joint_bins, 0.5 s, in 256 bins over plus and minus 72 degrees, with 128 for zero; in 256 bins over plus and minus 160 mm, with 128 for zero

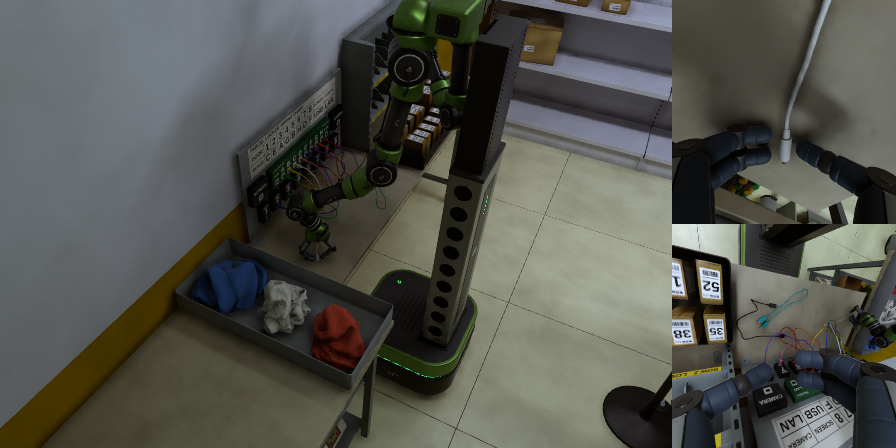R joints 39 -17 143 -1 -108 -138, 299 -322 367, 10 46 -88, -24 87 43, 22, tips 0 -20 130, 12 18 131, -12 19 130. L joints 23 2 59 -1 -100 14, 315 351 1, -7 16 -98, -83 -55 -4, 22, tips 0 20 128, 12 -19 130, -12 -19 131. Torso joints 811. Base. Camera -442 1606 1490, 35 -65 -67, -88 -48 1

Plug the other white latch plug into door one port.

128 128 128 128 128 128 44 128 128 128 128 128 128 128 128 128 128 129 124 128 131 128 26 128 121 125 128 134 126 128 133 126 128 128 128 128
